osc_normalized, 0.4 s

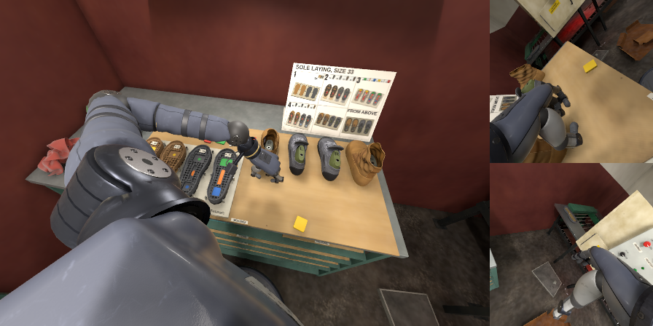R 422 -421 364, 0 0 -100, 91 -42 0, 96, tips 15 -12 123, 21 106 124, 4 106 125, -13 107 122, -28 104 102. L 398 238 82, 6 3 -100, -44 90 0, 20, tips 17 -22 107, 17 -71 108, 6 -43 74, -10 -40 66, -21 -39 59. Base. Head 45 53. Camera 102 52 643, 42 42 -80, 70 -71 0

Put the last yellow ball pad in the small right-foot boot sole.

[0.000, 0.000, 0.000, 0.000, 0.000, 0.000, -1.00, 0.000, 0.000, 0.000, 0.000, 0.000, 0.000, 0.000, 0.000, 0.000, 0.000, 0.000, 0.000, 0.000, 0.000, 0.000, -0.018, -0.573, -0.037, -0.027, 0.050, -0.136, 0.46, -0.007, 0.016, 0.000, -0.005, -0.025, 0.000, 0.000, 0.000, 0.000, 0.000, 0.000, 0.000, 0.000, 0.000, 0.000, 0.000, 0.000, 0.000, 0.000, 0.000]
